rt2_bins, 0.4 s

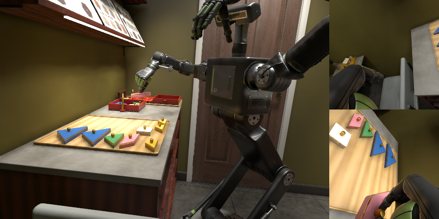R 373 -370 1039, 23 -26 -94, 77 64 1, 2, tips 15 34 124, 16 58 125, 7 45 63, -10 42 56, -21 42 51. L 341 254 1276, 0 0 -100, -100 0 0, 96, tips 15 12 123, 21 -106 124, 4 -106 125, -13 -107 122, -28 -104 102. Base. Camera 705 789 1196, -38 -90 -22, -93 38 4

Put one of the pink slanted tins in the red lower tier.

0 127 61 136 128 128 77 255 128 128 128 128 128 128 128 128 128 128 128 128 128 128 128 128 128 128 128 128 128 0 128 128 128 128 128 128 128 128 128 128 128 128 128 128 128 128 128 128
